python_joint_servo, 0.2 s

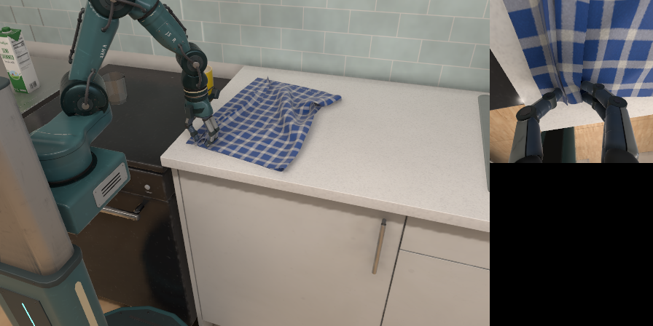R joints -8 57 19 128 -1 32 51, 369 -182 76, 0 -2 -100, -16 -99 2, 25, tips 0 -19 122, 10 20 123, -10 20 123. Torso joints 695. Camera -503 -665 699, 75 31 -58, 36 -93 -4
arm.servo_j([-0.132, 0.990, 0.325, 2.238, -0.025, 0.561, 0.891])
arm.gripper.move(0.025)
arm.move_thumb(0.000, -0.019, 0.122)
arm.move_index(0.010, 0.020, 0.123)
arm.move_middle(-0.010, 0.020, 0.123)
torso.move(0.695)

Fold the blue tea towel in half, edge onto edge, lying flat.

arm.servo_j([-0.132, 0.990, 0.327, 2.239, -0.025, 0.560, 0.891])
arm.gripper.move(0.015)
arm.move_thumb(0.000, -0.013, 0.122)
arm.move_index(0.010, 0.014, 0.123)
arm.move_middle(-0.010, 0.015, 0.123)
